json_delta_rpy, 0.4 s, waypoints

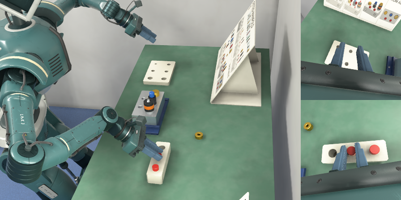R 452 -312 915, 72 -9 -69, -12 -99 0, 20. L 469 274 1032, 76 -8 -64, -11 -99 0, 28. Base. Camera 460 -1264 1799, -1 82 -58, 100 -4 -8

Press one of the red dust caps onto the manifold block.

{"right": {"position": {"x": -1.9, "y": 17.3, "z": 63.8}, "rotation": {"roll": 0.0, "pitch": -0.2, "yaw": 2.6}, "grip": 0.08}}
